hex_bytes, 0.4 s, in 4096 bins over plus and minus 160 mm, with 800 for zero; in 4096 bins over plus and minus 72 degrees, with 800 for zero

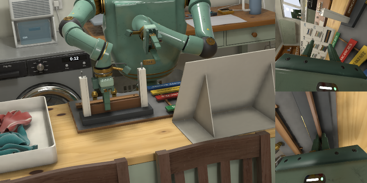R -156 630 1550, 0 100 0, 26 0 -97, 7. L 43 488 1713, 24 34 -91, -9 94 33, 47. Camera 1550, -2 35 94, 100 7 0

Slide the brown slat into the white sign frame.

8027FA800800800800C89800800800800800800930
